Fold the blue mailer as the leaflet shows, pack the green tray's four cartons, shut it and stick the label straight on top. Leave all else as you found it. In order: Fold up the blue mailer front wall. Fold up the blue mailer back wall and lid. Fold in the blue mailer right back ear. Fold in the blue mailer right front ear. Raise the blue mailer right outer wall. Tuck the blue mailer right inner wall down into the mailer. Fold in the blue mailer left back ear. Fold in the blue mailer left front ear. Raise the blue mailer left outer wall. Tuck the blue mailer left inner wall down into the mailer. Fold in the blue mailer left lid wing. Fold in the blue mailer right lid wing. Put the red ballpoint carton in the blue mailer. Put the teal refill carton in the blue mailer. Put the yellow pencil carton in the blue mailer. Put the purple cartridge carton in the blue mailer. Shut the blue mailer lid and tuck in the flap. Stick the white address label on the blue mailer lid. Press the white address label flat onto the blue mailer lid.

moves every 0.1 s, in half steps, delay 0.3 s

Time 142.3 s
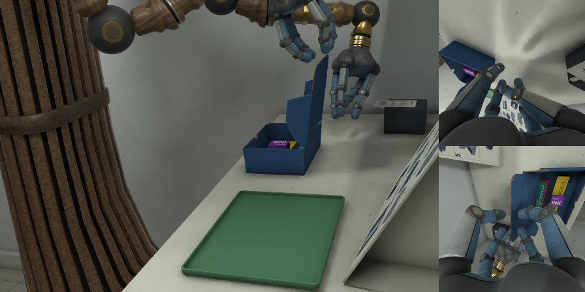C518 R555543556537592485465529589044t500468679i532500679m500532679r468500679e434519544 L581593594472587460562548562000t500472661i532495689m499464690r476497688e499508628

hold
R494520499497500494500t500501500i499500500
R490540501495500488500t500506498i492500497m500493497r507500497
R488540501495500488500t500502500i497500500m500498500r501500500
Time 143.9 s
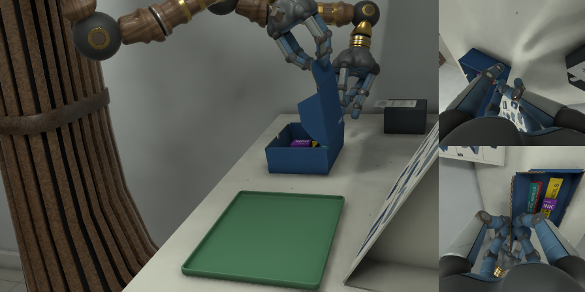C518 R555552556546587482468535588004t500488674i511502673m501512673r488499673e426522541 L581593594472587460562548562000t500472661i532495689m499464690r476497688e499508628

R463502512497500488500
R455504515492500481500
R455508515489500473500
R455514515487500467500
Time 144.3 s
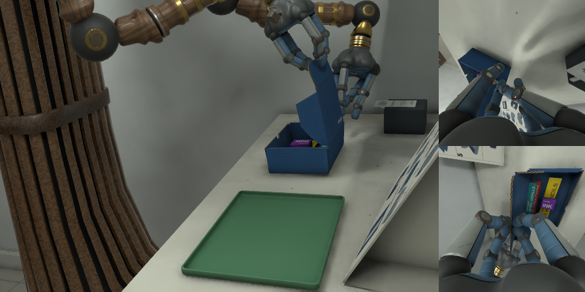C518 R553552557548586482469536588004t500488674i511502673m501512673r488499673e425522540 L581593594471587460562548562000t500472661i532495689m499464690r476497688e499508628

R457518512486500463500
R459520514488500465500
R461522514491498473500t500511493i479498485m499479485r518503488
R467520511497498490500t500508495i483498488m499484489r513503492
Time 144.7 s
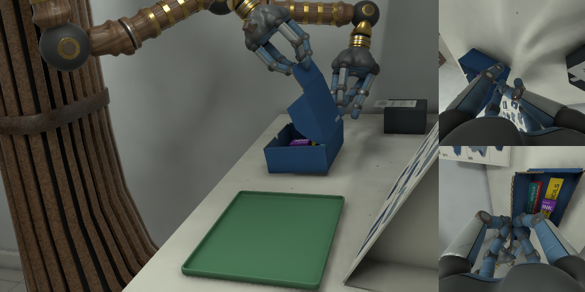C518 R545553559561576476476547585004t500488674i511502673m501512673r488499673e410525535 L581593594471587460562548562000t500472661i532495689m499464690r476497688e499508628

R473518509503500506500t500505497i488499492m499489493r509502495
R477514506508500521500t500502499i496500498m500496498r503501498
R479514506511500533500t500500499i501500500m500501500r500500499
R483510506516500541500t500499500m500501500r499500500
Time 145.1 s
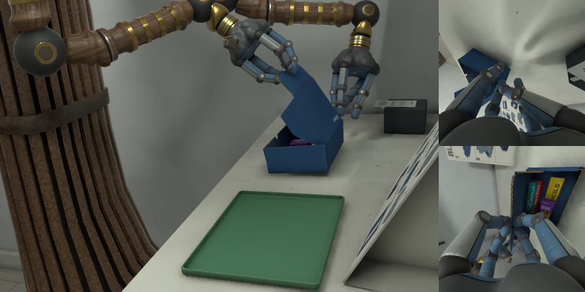C518 R537558563572564472484554582004t500488674i511502673m501512673r488499673e398526529 L581593594472587460562548562000t500472661i532495689m499464690r476497688e499508628

R488508503519500546500t500501499i499500499m500499499r501500499
R492510501519500548500t500500499i500500499m500500499r500501500
R494510501517500545500t500497500i503500500m500503500r496500500
R496508500511500529500t500488503i512499502m499511502r487501503
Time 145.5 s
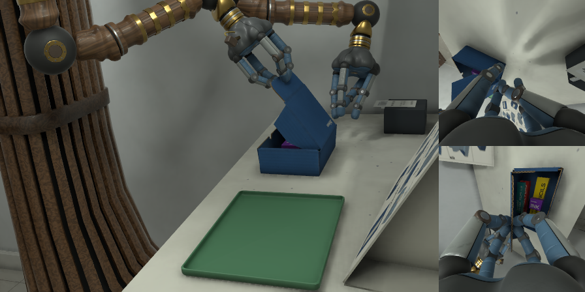C518 R532561564554582479472541587008t500486674i513501674m501514674r487498673e402526531 L581593594472587460562548562000t500472661i532495689m499464690r476497688e499508628

R500500498505500514500t500489504i511499504m499510504r488503505
R504484496505500514500t500483504i514499503m499513503r482503505
R511466493508500519500t500492502i508499502m500508502r485503504
R525454489508500521500t500492501i510499501m500511501r481503502e576480532
